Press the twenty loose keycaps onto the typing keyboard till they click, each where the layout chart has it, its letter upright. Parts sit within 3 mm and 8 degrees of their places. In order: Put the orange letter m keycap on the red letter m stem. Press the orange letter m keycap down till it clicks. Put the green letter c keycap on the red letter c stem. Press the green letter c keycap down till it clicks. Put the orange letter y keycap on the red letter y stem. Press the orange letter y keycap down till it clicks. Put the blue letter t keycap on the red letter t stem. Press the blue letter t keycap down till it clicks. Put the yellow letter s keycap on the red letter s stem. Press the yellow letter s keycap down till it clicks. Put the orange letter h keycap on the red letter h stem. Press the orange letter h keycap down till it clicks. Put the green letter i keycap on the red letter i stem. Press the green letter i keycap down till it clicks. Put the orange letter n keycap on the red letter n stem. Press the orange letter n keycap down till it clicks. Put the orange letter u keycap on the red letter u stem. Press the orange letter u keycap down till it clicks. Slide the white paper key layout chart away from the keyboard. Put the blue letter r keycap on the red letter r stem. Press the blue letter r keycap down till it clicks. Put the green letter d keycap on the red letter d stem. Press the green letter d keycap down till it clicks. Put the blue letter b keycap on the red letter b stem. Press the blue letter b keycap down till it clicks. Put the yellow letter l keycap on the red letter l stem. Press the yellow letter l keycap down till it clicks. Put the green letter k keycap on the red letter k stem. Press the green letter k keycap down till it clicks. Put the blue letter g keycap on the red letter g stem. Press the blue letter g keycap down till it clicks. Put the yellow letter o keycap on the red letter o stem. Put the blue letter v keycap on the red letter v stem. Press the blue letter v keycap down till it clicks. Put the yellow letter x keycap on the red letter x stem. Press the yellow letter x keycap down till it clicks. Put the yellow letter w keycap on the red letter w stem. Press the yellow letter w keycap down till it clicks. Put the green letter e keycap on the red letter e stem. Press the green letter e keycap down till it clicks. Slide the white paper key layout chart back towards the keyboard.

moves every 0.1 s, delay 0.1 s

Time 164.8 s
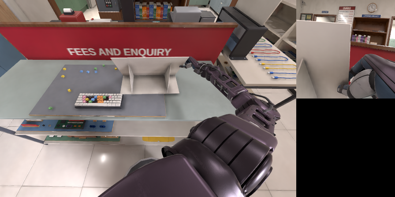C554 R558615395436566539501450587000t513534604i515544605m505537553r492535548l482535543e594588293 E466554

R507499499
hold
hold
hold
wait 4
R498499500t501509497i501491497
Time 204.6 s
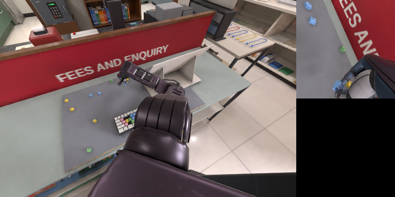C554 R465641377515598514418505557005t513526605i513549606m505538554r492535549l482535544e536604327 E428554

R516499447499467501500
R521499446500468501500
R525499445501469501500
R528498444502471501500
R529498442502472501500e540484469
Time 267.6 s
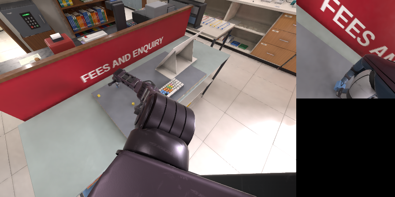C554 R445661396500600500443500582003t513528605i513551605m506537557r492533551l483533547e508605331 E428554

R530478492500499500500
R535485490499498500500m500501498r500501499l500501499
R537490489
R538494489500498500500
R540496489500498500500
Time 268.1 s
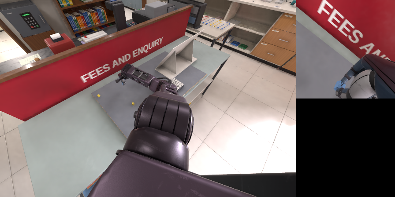C554 R461652392500600500441500581004t513528604i513551605m506538554r492534550l482534545e530602330 E428554

R542497489r499501499l500501499
R544498488499498500500
R548499487
R552500486500498499500
R556500485500497499500
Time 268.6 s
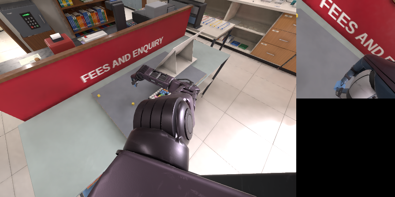C554 R486651385499600500438499579004t513528604i513551605m506538554r491535549l482535544e552598321 E428554

R559501485500497500500
R560500485500498500500e533495466
R560500485500498500500e523507460
R559501484500498499500e515513460
R556504485499498499500e509513465
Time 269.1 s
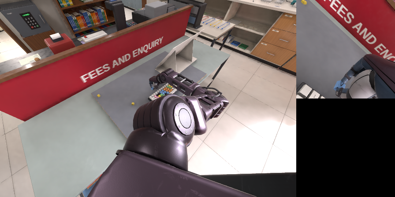C554 R518651378499600501434499575004t513528604i513551605m506538554r491535549l482535544e568598301 E428554

R545507488499498500500e503512475
R528511492e500508486
R514510495500499499500
R504504498
R500501499
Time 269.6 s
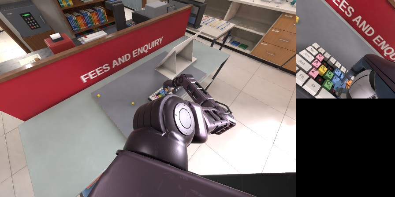C554 R536655373499600500432499574004t513528604i513551605m506538554r491535549l482535544e569601293 E428554

hold
hold
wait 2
R497499500
hold
hold
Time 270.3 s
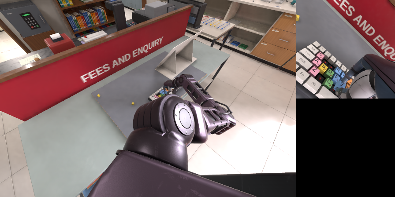C554 R536655373500600500432500574004t513528604i513551605m506538554r491535549l482535544e569601294 E428554

hold
R499504499
R500508498500501500500
R500507498
hold
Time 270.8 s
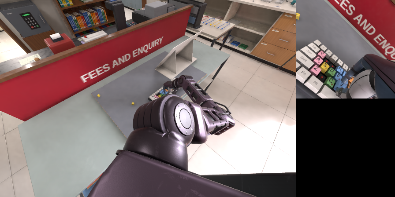C554 R536658373500600500433500574004t513528604i513551605m506538554r491535549l482535544e568602293 E428554

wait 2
R499498500t501504499i501497499
Rt500499500i500499500
R498498499t500498500i500502500
R499498499t500496500i500504500
R501496498498500498500t500494500i500506500m500500502r500500502l500500501
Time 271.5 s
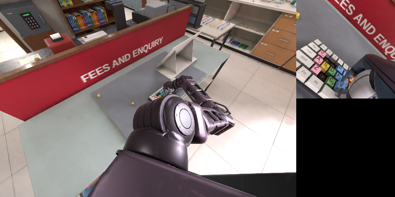C554 R536657373500600500433500574007t513526605i513553605m506538554r491535549l482535544e568601293 E428554

R502494496496500496500m500499504r500499504
R504493493493500494500m500500505r500500503l501498503
R505494492492500493500t500499500m500500505r500500503l501498503e502493506
R503497495495500495500m500500504l500500503e499499504
Ri500499500m499500502r500500502l500500502
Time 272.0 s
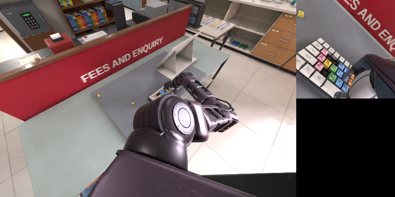C554 R538655370508599490434513574014t513521605i513559606m506537560r491534553l482533547e570599295 E428554

R499499499m499500501
Rm500500501r500500501l500500501
Rr500500501l500500501
hold
R499503500r500499501
R499510500
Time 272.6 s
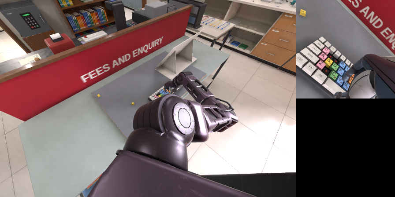C554 R539655370509599490434514574014t513521605i513558606m506537562r491534555l482533550e570599295 E428554

R498511500
R498506499
hold
Ri500502500
hold
R498497498i499503500
R495488498499498500500
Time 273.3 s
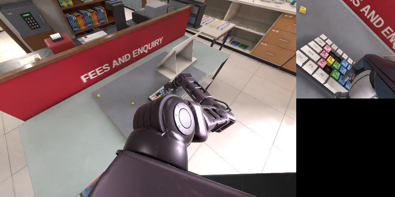C554 R538658370509599490434513574014t513521605i513557605m506537562r491534556l482533550e569600295 E428554

R483482497499491502500i500501501
R465483494498482504500i500499500
R452489492497476506500
R445495491496475507500
R443498491495477507500
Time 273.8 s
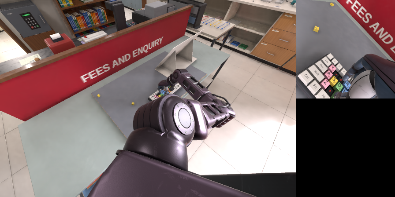C554 R523651367505599489415510552014t513521605i513558605m506537562r491534556l482533550e566598303 E428554

R442500490495480506500
R443502490495484506500
R444503491494487506500
R446508491494489505500
R448514491495492504500
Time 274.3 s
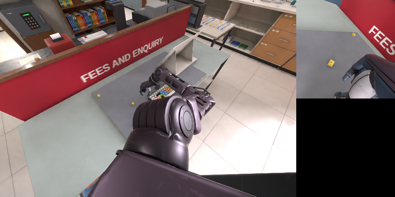C554 R492652362499598479402504521014t513521605i512558605m506537562r491534556l482533550e552602316 E428554

R460517492496496503500
R477516493498498502500
R490512495499500502500
R497506497
R499501499
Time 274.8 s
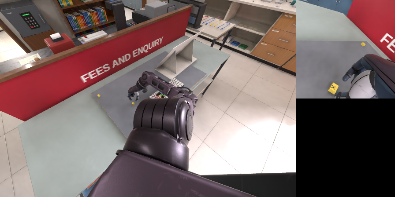C554 R478660359496596474401500515014t513521605i512558605m506537562r491534556l482533550e544607319 E428554

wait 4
R500500499
hold
R500500499
hold
hold
R498507498
R496514496
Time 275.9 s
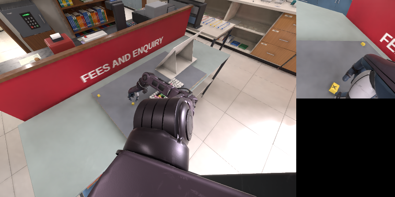C554 R478660359496597474401500516014t513521605i512558605m506537562r491534556l482533550e544607318 E428554

R495515495
R496513495
R497507497501499500500
hold
hold
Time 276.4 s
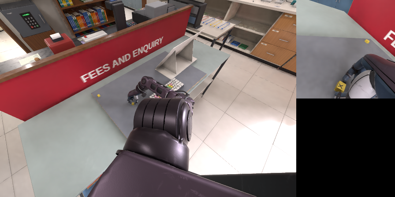C554 R476667357496597475401500515014t513521605i512558605m506537562r491534556l482533550e541610317 E428554

hold
Rt500506500i500496500
hold
Ri500496500
Rt500505500i501495500
Rt500505500
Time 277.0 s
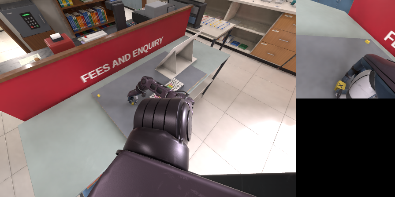C554 R476666357496597475401500515006t513527605i513553605m506537562r491534556l482533550e541610317 E428554

Rt500503500i500497500
R501494501500502500500t500504498i500496498r500500499
R503484505500504499500t501507497i501493497m500500497r500500497l501500498
R510477509501511499500
R519473514502522498500t500508498i501493499
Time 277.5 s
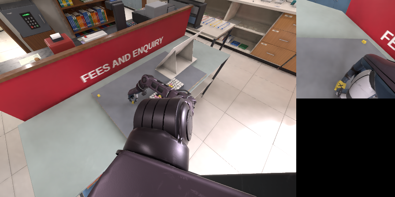C554 R478661360495597476403501523004t513528604i513552605m506537560r491534553l482533548e545607317 E428554

R525476514501530497500m500500497r500500498l500500498
R527483513501533498500r500500498
R527489511501534498500t501507498i501492497m500500497r500500498l500500498
R525493508501534498500
R524495505501535499500m500500498r500501498l500501498e505514471
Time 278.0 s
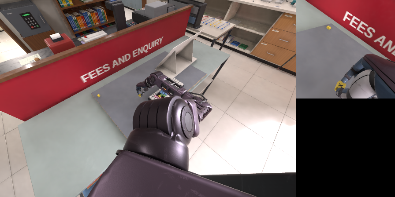C554 R492652367486598483433503574004t513528604i513552605m506537556r492533551l482533546e557607306 E428554

R524497502500535500500e499519468
R522497499500535501500
R520497496501534501500
R519498492501535500500t501508498m500500499r500501499
R518498488500535498500
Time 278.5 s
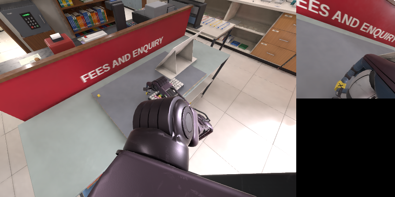C554 R505650367478597496492502600004t513528604i513552605m506537555r492535549l482534544e553617289 E428554

R517498488499533497500e483515480
R517498489498530498500e495505491
R516499492498525498500e514490505
R513500495498518499500e533473519
R513501498499514500500e537464524
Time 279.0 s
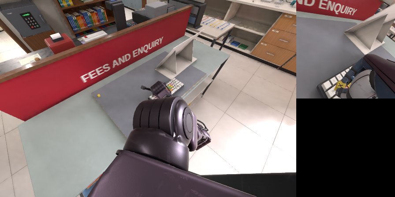C554 R514649362481598505541504591004t513528605i513552605m506537554r492535548l482534544e557615287 E428554

R516502500500515500500e533462524
R522504502502518501500e523470517
R530507506504522502500e511487503
R528510508505521502500e502500496
R518512506504514501500
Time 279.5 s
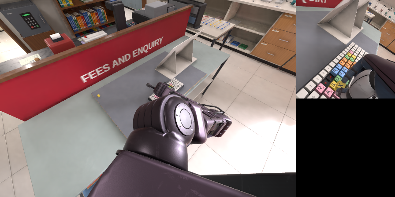C554 R527652365482597516570501572004t513528605i513552605m506537554r492535548l482534544e566604292 E428554

R507509504502506500500
hold
R499501499
hold
hold
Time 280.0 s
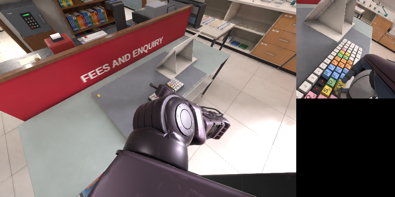C554 R530655366482597519573500568004t513528605i513552605m506537554r492535548l482534544e566606291 E428554

hold
hold
R498499500
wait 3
R499503499500501500500
R498507499
R498508498500501500500
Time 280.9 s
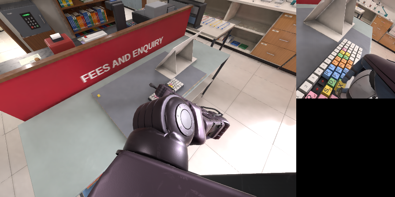C554 R529656366482597519574500567004t513528605i513552605m506537554r492535548l482534544e565607291 E428554

R499506498
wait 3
Rt500504499i500497499
R499499500t500501500i500499500
R499498500t500498500i500502500
R498497499t500496500i500504500
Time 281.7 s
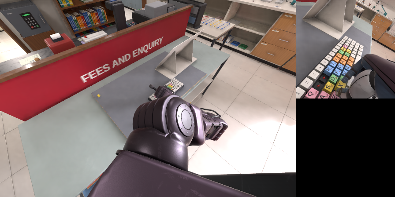C554 R529658366482597519574500567005t513527605i513553605m506537554r492535548l482534544e564607291 E428554

R497495497499500501500t500493500i500506500m500500502r500500502l500500501
R495494496497499504500i500504500r500499504l500500502
R493494494494498506500m500500505l500500503
R492494494493497507500t500499500m499500505r500500503
R494496496496498505500m499500505r500500502
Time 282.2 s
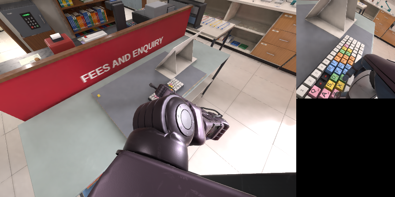C554 R527655364476596513573509568014t513520605i513558605m506537558r492534552l482534547e566606291 E428554

Rm500499503l500500501
Rm500500502r500500502l500500501
Rl500500501
R499501499
R499507499r500499501l501499502
R499512499e498501501
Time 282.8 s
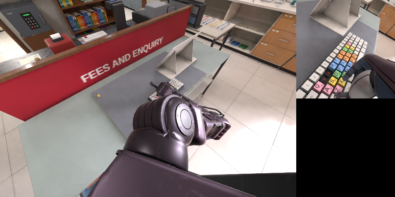C554 R526655363473596510572513569014t513520605i513558605m505537562r492534555l481534548e565606290 E428554

R499508499l500499501e499500502
R499503499l500499500
R499502499499500500500
Ri499500501
hold
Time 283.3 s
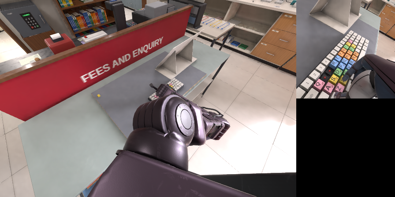C554 R526658363473596510572513569014t513520605i513558605m505537562r492533556l482533550e565606291 E428554

R498501499
R495495499499498500500
R490488500499494500500i499501500
R476483502500484499500
R460484504500474497500
